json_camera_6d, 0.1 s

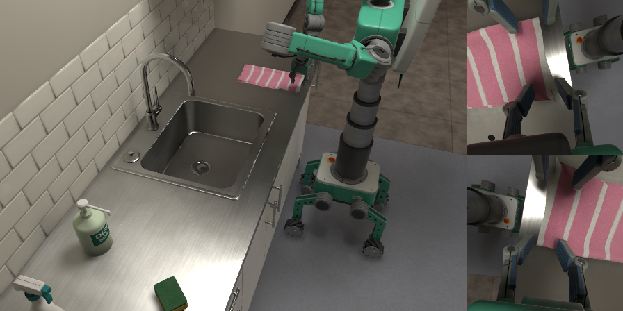R 324 -399 1993, -14 86 50, -95 -26 19, 36. L 291 -334 1924, 4 52 85, 94 26 -20, 36. Base. Camera 1124, -1 -73 -69
{"right": {"position": [0.324, -0.399, 1.993], "rotation": [-0.295, 0.444, -0.846, -0.945, -0.265, 0.191], "gripper": 0.036}, "left": {"position": [0.291, -0.334, 1.924], "rotation": [0.328, -0.814, 0.480, 0.944, 0.262, -0.201], "gripper": 0.036}, "base": [0.000, 0.000, 0.000]}

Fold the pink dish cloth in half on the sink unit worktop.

{"right": {"position": [0.324, -0.399, 1.993], "rotation": [-0.295, 0.444, -0.846, -0.945, -0.265, 0.190], "gripper": 0.036}, "left": {"position": [0.291, -0.334, 1.925], "rotation": [0.328, -0.814, 0.479, 0.944, 0.262, -0.201], "gripper": 0.036}, "base": [0.000, 0.000, 0.000]}
